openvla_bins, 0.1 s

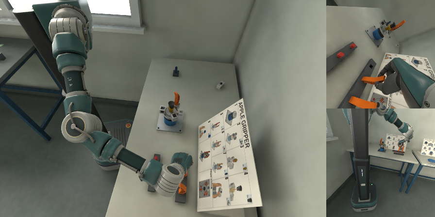R 83 255 747, 34 61 72, 13 -79 60, 5, tips 15 32 124, 16 59 126, 7 45 63, -10 42 56, -22 41 51. Base. Camera 1653, -1 -61 -79

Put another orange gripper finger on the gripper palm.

128 124 124 128 128 128 0 128 128 128 128 128 128 128 128 128 128 128 128 128 128 128 128 128 128
